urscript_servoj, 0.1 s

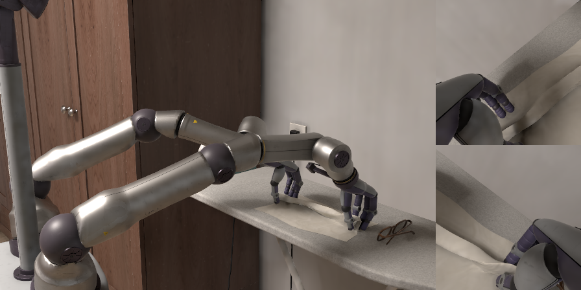R joints 2 61 34 -15 47 -10, 763 -313 896, 1 0 -100, 99 13 1, 0, tips 17 36 137, 22 52 137, 5 51 137, -12 53 134. L joints -31 68 52 -53 49 64, 711 -63 902, 1 0 -100, -99 -12 -1, 49, tips 16 -19 137, 25 -84 138, 5 -85 138, -15 -85 134. Camera -211 -1342 1488, 46 85 -26, 88 -48 -1
servoj([0.0289, 1.0701, 0.6002, -0.2537, 0.8215, -0.1672]) # right
rq_move(255) # right
set_thumb([0.017, 0.036, 0.137]) # right
set_index([0.022, 0.052, 0.137]) # right
set_middle([0.005, 0.051, 0.137]) # right
set_ring([-0.012, 0.053, 0.134]) # right
servoj([-0.5470, 1.1915, 0.9089, -0.9288, 0.8552, 1.1193]) # left
rq_move(137) # left
set_thumb([0.016, -0.019, 0.137]) # left
set_index([0.025, -0.084, 0.138]) # left
set_middle([0.005, -0.085, 0.138]) # left
set_ring([-0.015, -0.085, 0.134]) # left

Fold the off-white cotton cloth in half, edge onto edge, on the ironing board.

servoj([0.0302, 1.0732, 0.6027, -0.2523, 0.8148, -0.1678]) # right
set_thumb([0.019, 0.056, 0.131]) # right
set_index([0.022, 0.042, 0.133]) # right
set_middle([0.005, 0.048, 0.135]) # right
servoj([-0.5463, 1.1920, 0.9111, -0.9304, 0.8534, 1.1221]) # left
rq_move(136) # left
